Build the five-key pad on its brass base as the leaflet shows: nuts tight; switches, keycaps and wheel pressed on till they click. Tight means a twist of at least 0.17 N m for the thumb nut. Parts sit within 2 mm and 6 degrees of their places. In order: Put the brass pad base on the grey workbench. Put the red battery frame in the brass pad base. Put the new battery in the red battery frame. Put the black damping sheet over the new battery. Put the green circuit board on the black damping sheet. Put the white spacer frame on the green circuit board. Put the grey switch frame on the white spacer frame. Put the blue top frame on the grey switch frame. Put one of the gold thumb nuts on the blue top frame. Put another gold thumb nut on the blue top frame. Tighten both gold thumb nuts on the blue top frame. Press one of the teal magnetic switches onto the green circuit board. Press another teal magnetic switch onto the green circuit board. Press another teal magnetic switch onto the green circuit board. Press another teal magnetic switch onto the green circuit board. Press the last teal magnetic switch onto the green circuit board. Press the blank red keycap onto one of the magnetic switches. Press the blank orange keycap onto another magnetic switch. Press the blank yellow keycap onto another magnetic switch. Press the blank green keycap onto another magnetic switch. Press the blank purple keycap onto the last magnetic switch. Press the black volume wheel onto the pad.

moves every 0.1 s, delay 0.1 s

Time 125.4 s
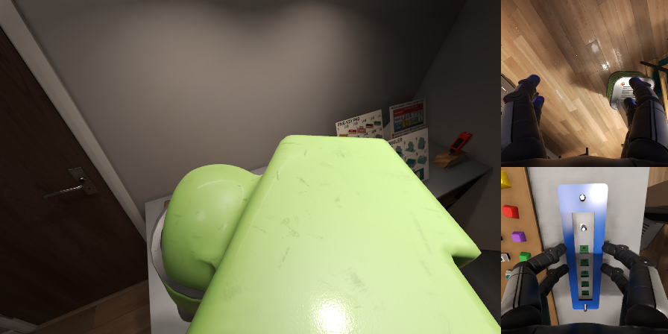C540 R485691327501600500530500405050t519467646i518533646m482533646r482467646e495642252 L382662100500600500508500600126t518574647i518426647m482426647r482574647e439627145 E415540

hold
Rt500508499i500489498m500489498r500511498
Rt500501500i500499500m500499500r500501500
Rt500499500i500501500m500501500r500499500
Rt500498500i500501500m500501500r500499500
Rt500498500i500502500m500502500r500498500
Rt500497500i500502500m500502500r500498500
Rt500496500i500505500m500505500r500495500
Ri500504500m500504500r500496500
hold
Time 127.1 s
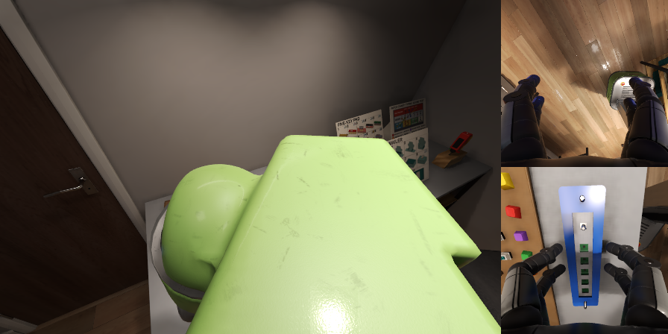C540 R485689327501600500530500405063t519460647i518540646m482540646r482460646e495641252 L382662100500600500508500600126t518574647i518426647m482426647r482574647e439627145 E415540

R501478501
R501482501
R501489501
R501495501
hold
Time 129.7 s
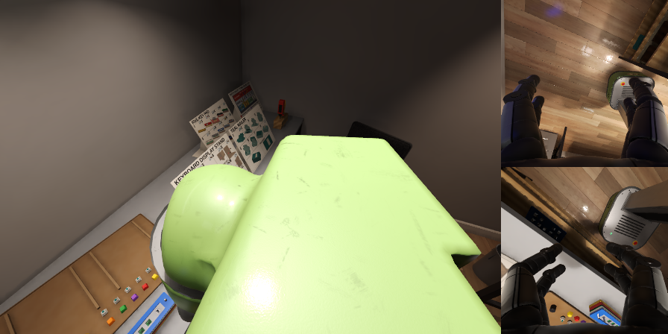C540 R485678327501600500530500405063t519460647i518540646m482540646r482460646e494637254 L382662100500600500508500600126t518574647i518426647m482426647r482574647e439627145 E415540

B494497437
B495498443
B496498450
R501500500 B496498457
B497498466
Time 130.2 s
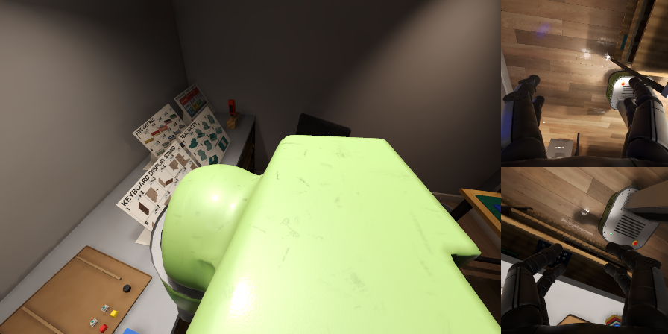C540 R485678327501600500530500405063t519460647i518540646m482540646r482460646e494637254 L382662100500600500508500600126t518574647i518426647m482426647r482574647e439627145 E415540

B498499475
B499500485
B499500494
hold
hold
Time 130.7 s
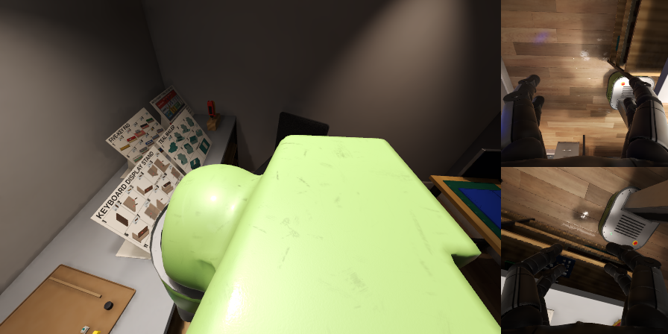C540 R485678327501600500530500405063t519460647i518540646m482540646r482460646e494637254 L382662100500600500508500600126t518574647i518426647m482426647r482574647e439627145 E415540

hold
hold
E502501
E515503
E539506
E571511
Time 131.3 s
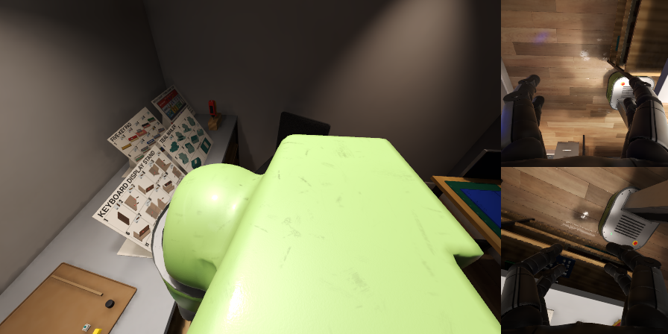C540 R486678327501600500528500404063t519460647i518540646m482540646r482460646e495637254 L380662102500600500510500600126t518574647i518426647m482426647r482574647e438627146 E416540

E602516
E629520
E647522
E655523
E653523
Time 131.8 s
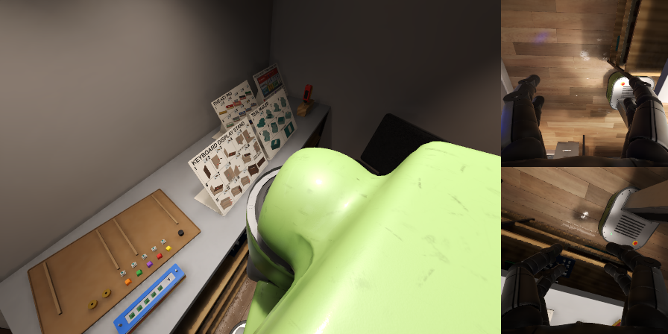C545 R540676320501600500475500403063t519460647i518540646m482540646r482460646e509635253 L332660182500600500560500580126t518574647i518426647m482426647r482574647e404625190 E447545

E641522
E620519
E591514
E557509
hold
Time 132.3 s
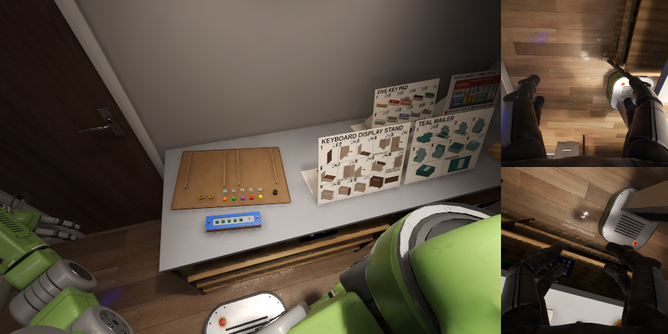C552 R591674270500600499417500445063t519460647i518540646m482540646r482460646e523632240 L344657305500600500598500520126t518574647i518426647m482426647r482574647e403622263 E489551

hold
hold
hold
hold
hold
R506500512t500502500i500498500m500498500r500502500
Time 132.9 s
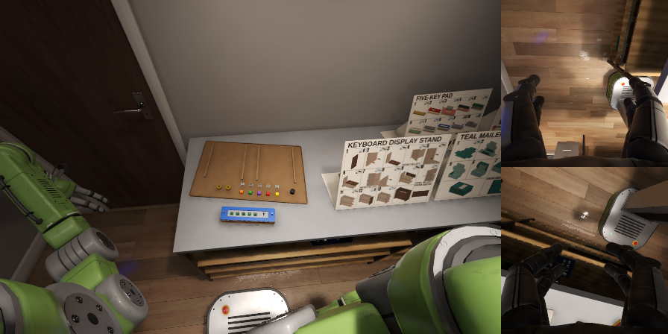C553 R594674260500600499412500453063t519460647i518540646m482540646r482460646e524632238 L353657320500600500600500510126t518574647i518426647m482426647r482574647e407622273 E494552

R511499527t500507500i500493500m500493500r500507500
R516498540501499500500t500512500i500488500m500488500r500512500
R517498550501498500500t500512500i500488500m500488500r500512500
R511498557t500504500i500496500m500496500r500504500e536499513
R501499559501498500500t500508498i500489498m500489498r500511498e530496516 Le500500500
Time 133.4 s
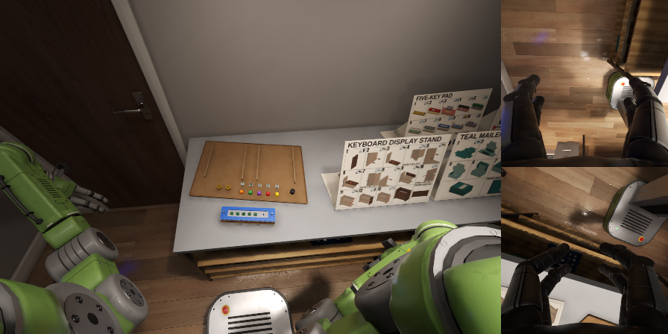C552 R600673280500600499412500452041t519472647i518529646m482529647r482471647e538634240 L353657320500600500600500510126t518574647i518426647m482426647r482574647e407622273 E494552

R488499558502497500500t500502500i500498500m500498500r500502500e523502516
R476500555502497500500t500504499i500495499m500495499r500506499
R466501551t500513496i500482494m500482494r500518494e510503514
R460501547501498501500t500503500i500496500m500496500r500504500e506497513 Le500500500
R457501543502497501500t500509497i500486496m500486496r500514496e503495513 Le500501500
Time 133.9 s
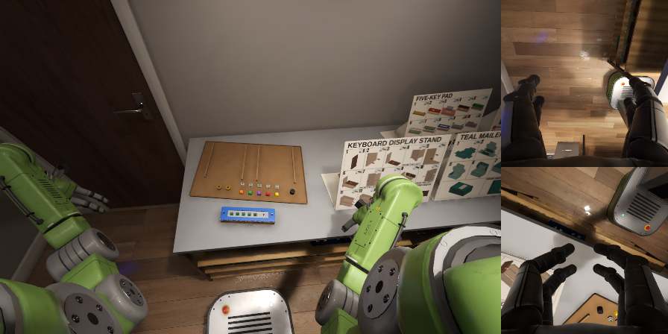C553 R589674310501600499414500448019t519482644i518517643m482517644r482484644e549634248 L353658320500600500600500510126t518574647i518426647m482426647r482574647e407622272 E494552

R455502540502497501500t500492503i500510504m500510504r500490504e501500514
R451503536503497502500t500494502e500505515
R448503533503497502500r500489503
R446503528504498503500
R445502525505498504500
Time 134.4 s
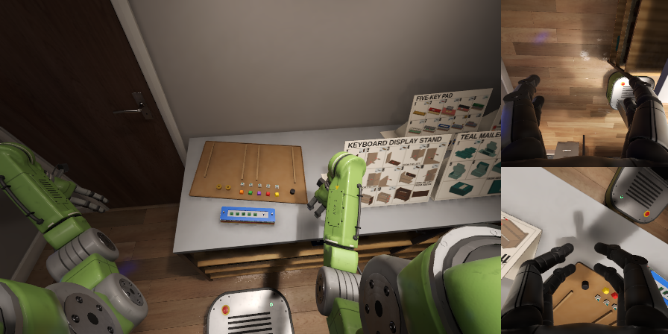C553 R562675331499600501418500443031t519477646i518523647m482523647r482477647e550634256 L353657320500600500599500510126t518574647i518426647m482426647r482574647e407622272 E494552

R444502522505497504500
R443503521505497504500
R442503519505498504500
R442503518505498505500
R442503518505497505500
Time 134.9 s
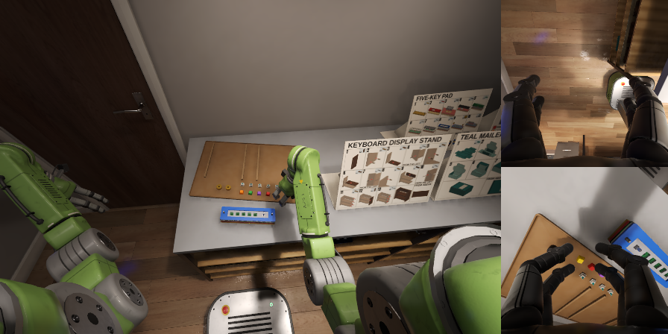C553 R531677343494599509420501440032t519476647i518524647m482524647r482476647e545639264 L353657320500600500600500510126t518574647i518426647m482426647r482574647e407622272 E494552

R442503518505497505500
R442502518505498505500
R443502518505498505500
R443503518506498505500
R442503518506497505500
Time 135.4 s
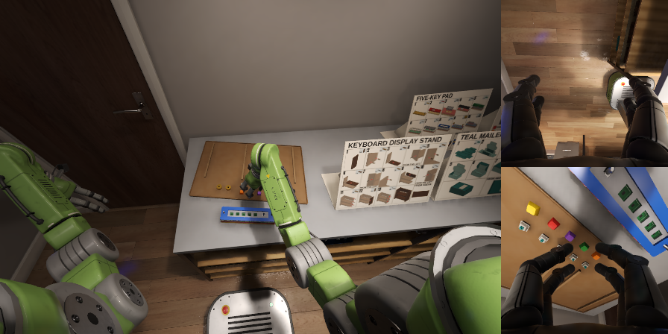C553 R499678353487598516423500436032t519476647i518524647m482524647r482476647e537640274 L353657320500600500600500510126t518574647i518426647m482426647r482574647e407622272 E494552

R442502518505497505500
R444502518505498505500
R447503517505498504500
R453504515505498504500
R467508511
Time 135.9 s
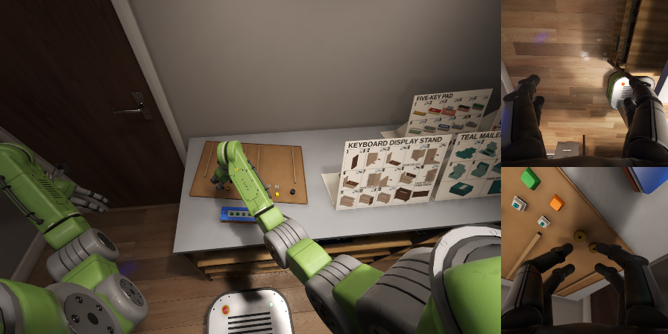C553 R468680363480595523426500433032t519476647i518524647m482524647r482476647e523635284 L353657320500600500600500510126t518574647i518426647m482426647r482574647e407622272 E494552

R482511505502499503500
R493508502
R500503500
hold
hold
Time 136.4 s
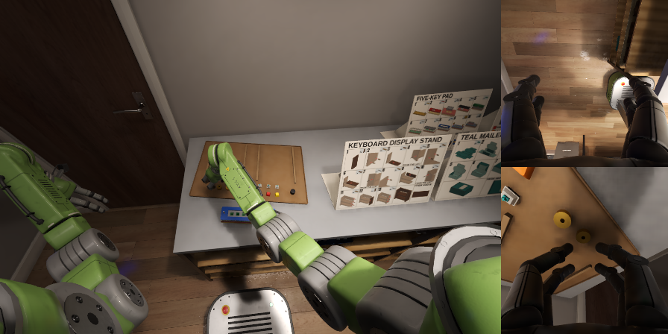C553 R460684366477594525427500432032t519476647i518524647m482524647r482476647e518633287 L353657320500600500600500510126t518574647i518426647m482426647r482574647e407622272 E494552

hold
hold
R502499499
hold
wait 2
R502506499
